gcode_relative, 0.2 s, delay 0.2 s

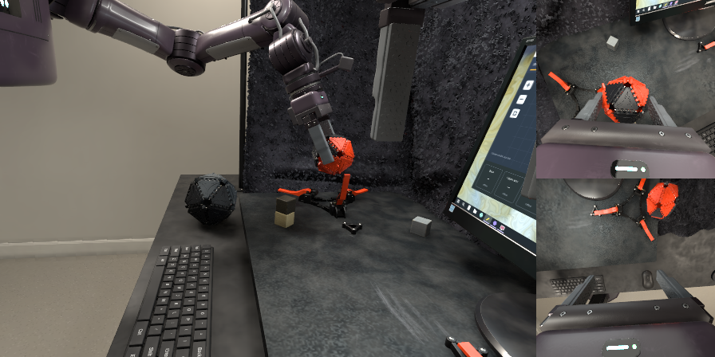R 515 -358 263, 0 0 -100, 0 -100 0, 110. L 617 86 160, 40 -22 -89, -49 -87 0, 78. Camera 398 -507 286, 15 95 -29, 99 -15 4

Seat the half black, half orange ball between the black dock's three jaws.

T1 G91 G1 X-0.1 Y0.3 Z0.1
T2 G91 G1 X14.8 Y38.7 Z-13.3 A0.0 B0.1 C-0.8 S68.5
